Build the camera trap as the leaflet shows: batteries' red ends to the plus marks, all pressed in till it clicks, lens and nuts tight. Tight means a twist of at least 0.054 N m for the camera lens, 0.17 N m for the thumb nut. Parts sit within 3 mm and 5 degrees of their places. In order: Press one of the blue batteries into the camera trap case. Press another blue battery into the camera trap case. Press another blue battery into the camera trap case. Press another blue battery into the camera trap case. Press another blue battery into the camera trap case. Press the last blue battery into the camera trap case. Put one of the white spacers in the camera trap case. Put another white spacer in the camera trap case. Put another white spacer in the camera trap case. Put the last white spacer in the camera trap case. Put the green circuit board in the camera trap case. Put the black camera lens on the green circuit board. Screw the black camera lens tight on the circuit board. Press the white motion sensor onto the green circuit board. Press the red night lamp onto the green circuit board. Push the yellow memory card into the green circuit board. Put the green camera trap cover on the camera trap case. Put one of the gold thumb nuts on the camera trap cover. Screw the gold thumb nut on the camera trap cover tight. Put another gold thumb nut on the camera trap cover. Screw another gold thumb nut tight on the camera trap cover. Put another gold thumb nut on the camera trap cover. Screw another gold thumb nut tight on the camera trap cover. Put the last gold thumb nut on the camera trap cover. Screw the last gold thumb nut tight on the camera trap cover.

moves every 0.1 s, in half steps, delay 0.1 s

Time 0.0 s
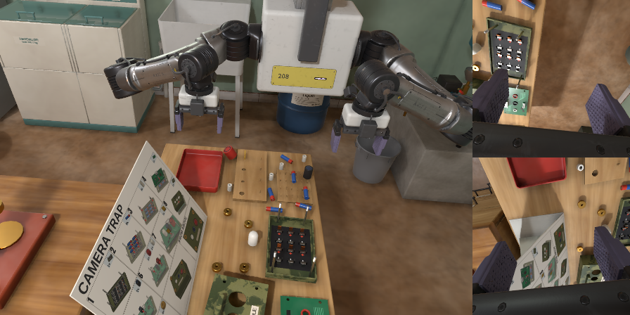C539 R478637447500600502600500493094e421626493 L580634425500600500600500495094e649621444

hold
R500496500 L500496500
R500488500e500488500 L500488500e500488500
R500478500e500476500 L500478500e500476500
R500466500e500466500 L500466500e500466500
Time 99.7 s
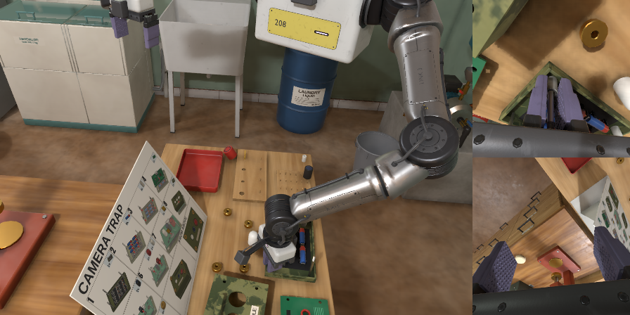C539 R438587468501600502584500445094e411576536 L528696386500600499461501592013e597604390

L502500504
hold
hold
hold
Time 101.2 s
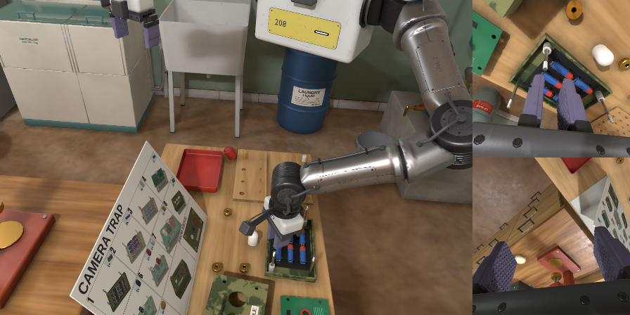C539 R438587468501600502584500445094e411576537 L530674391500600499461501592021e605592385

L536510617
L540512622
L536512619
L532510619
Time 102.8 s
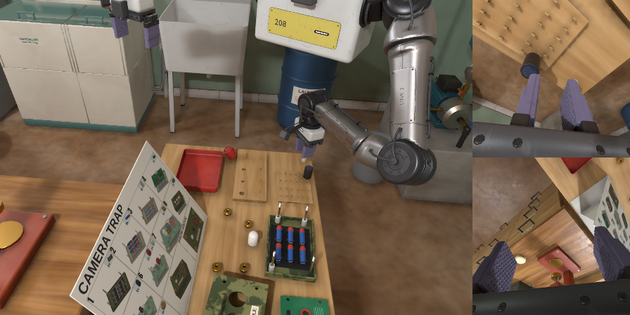C539 R438587468501600502584500445094e411576536 L560680485500600499461500592028e601630410

L522514569
L512520534
L505516509
hold
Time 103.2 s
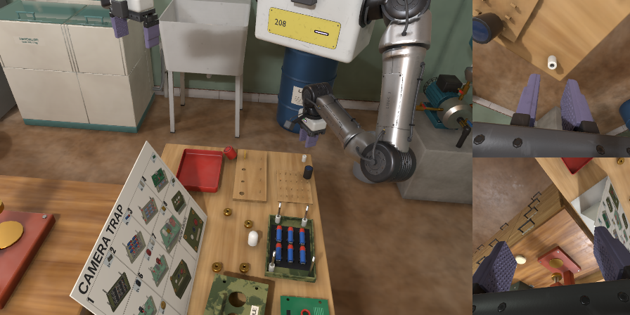C539 R438587468501600502584500445094e411576536 L565683500500600499461501592028e599640422

hold
hold
L500526500
L500552504
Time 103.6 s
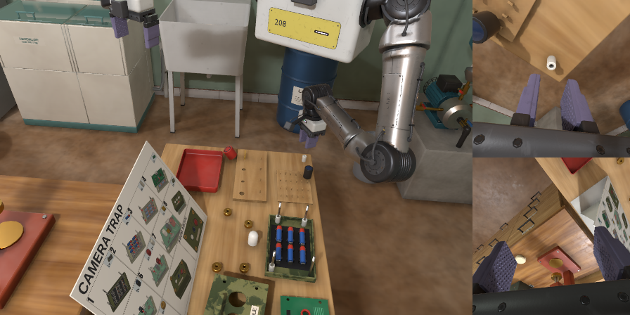C539 R438587468501600502584500445094e411576537 L565684500500600499461501592028e599640422

L500560504
L498550504
L498538500
L498530498
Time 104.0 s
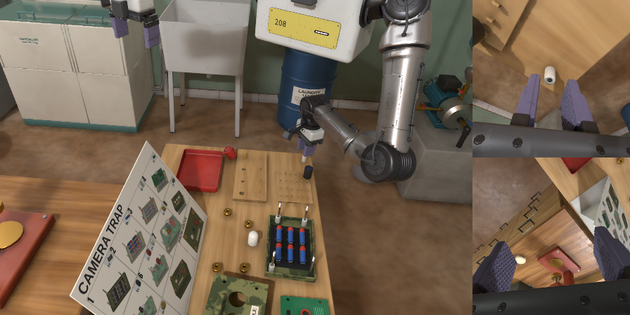C539 R438587468501600502584500445094e411576537 L565695501500600499461501592028e599641424

L500518498
hold
hold
L500498502500498500480
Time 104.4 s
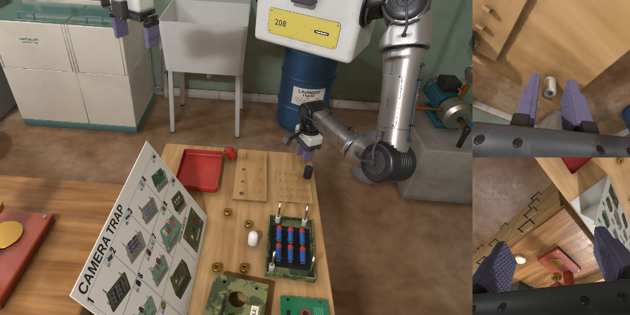C539 R438587468501600502584500445094e411576536 L565698501500600499461500592028e600641424

L500500502
hold
hold
hold
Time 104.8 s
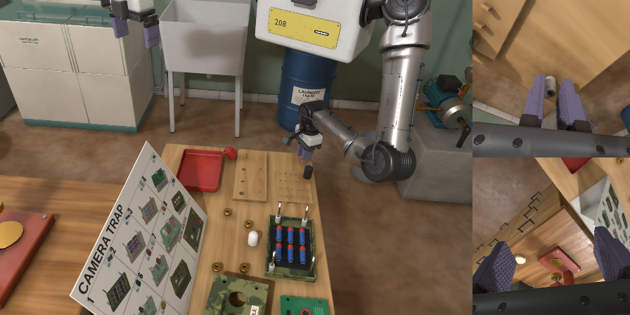C539 R438587468501600502584500445094e411576537 L565698501500600499460501592014e600641424

hold
hold
L500500500500500500494
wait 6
L500470500
L500440498
L498418486
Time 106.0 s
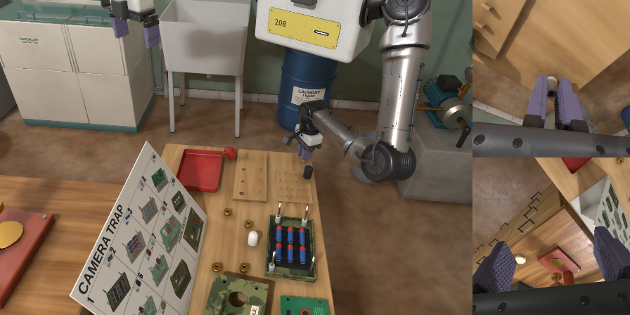C539 R438587468501600502584500445094e411576537 L565694501500600500460500592013e599641423

L496416465500496500500
L494432433500492500500
L494456403500488498500
L492478384500486498500
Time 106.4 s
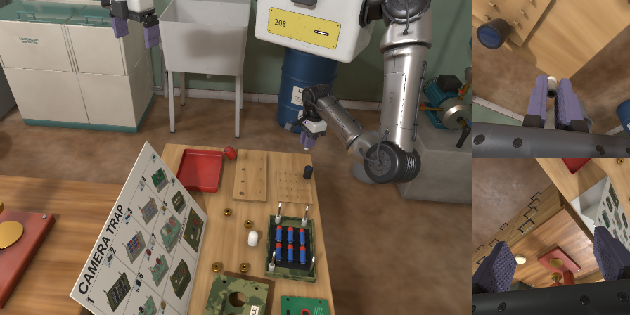C539 R438587468501600502584500445094e411576537 L564679492500600500457500590013e602633413

L490488380500484500500
L488490378500484500500
L491488376498484500500
L489490376498484500500
